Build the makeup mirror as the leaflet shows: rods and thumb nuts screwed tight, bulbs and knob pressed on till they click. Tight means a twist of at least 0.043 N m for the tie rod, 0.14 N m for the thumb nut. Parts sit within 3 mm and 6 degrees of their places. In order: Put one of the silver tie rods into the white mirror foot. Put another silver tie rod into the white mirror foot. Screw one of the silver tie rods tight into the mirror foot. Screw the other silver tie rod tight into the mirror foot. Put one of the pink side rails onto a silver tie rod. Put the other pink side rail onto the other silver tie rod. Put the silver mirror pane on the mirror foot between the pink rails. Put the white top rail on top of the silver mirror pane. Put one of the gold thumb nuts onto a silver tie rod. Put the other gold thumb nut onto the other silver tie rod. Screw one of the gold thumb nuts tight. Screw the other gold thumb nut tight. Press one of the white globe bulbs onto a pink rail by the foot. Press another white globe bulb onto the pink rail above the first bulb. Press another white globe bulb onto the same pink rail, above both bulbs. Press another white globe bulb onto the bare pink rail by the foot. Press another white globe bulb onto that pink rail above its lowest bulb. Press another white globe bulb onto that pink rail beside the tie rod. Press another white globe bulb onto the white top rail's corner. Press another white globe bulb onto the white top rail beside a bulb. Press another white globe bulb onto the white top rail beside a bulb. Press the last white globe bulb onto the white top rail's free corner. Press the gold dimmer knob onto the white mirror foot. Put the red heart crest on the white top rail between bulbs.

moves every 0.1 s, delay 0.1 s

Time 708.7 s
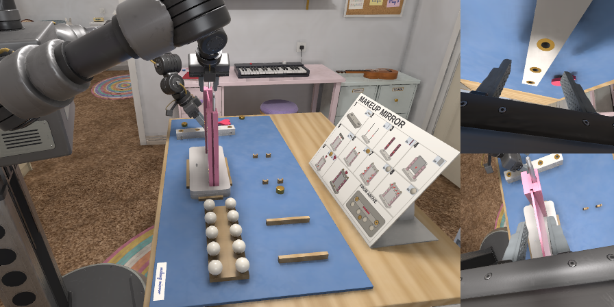C529 R483572484493581558599500511030e487509382 L475633553556582511480501598071e404544588

L501510500
L501505500500500500460
L501503501500500500460
L501503500500500500460
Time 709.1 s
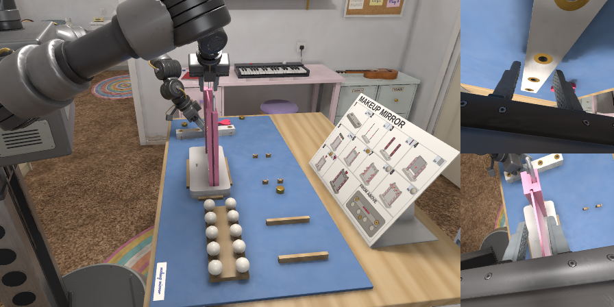C529 R483572484493581558599500511030e487509382 L475637553557582511480501598042e404547588

L501503501500500500490
L501503501500500500490
L501503501500500500490
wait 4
R500497497500506502540 L501491500
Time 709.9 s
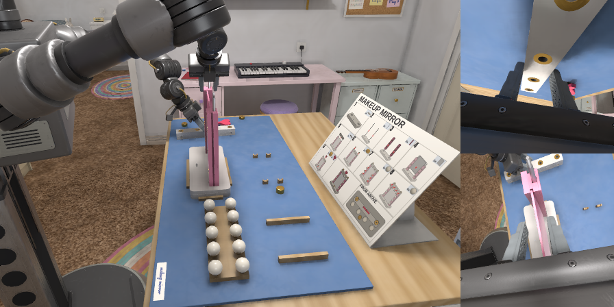C529 R483572484493581558599500511030e487509382 L475637553557582511480501598039e403547589

R497490492501513505540 L501478499501501500500e498477501
R494481487502520507540 L502466495503504498500e496470501
R492475483503525509540 L501461490505508496500e493470502
R492473481504528511540 L503454484508513493500e489469503
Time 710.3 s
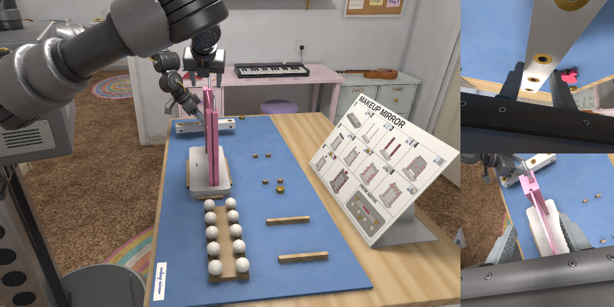C529 R482566481500580560599508490071e486507378 L475627552559580510484499599039e403541589

R492473481504528511532 L504450480511519490500e488471503
R493473481505528511500 L505447478513522488500e485472504
R492473482506528511500 L504447477513523488500e483476505
R491472481506528512500 L504446475513523488500e482477505
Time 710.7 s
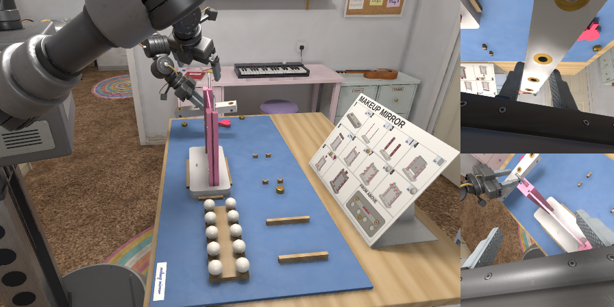C529 R478554472513576563585524453110e480501369 L476605544572570505510483598039e399531590

R491472480507528512500 L503447474513523487500e481476504
R492473481507527511500 L503446472513523487500e481478504
R494476483507525511500 L503446472513523487500e481481504
R496480486506521509500 L503445474514522487500e481482504
